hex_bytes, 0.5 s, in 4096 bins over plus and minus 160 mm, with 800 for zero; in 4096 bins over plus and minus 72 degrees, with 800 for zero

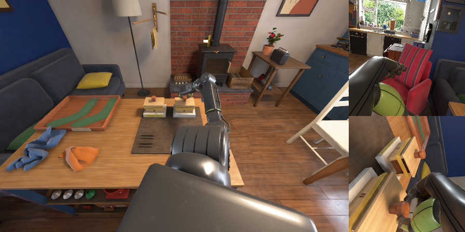R 72 491 708, -1 85 53, -100 -1 0, 15, tips 14 26 124, 15 68 125, 6 45 63, -10 43 56, -22 42 51. L -515 305 -144, -54 56 63, 84 38 39, 96, tips 15 12 123, 21 -106 124, 4 -106 125, -13 -107 122, -28 -104 102. Base. Head -71 43. Camera 643, 0 68 73, 100 0 0

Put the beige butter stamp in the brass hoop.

80080080080080080096480C7158048008C98048007FC8618037EC8347FE7F6834800800800800800800000800800800800800800800800800800800800800800800800800800800800
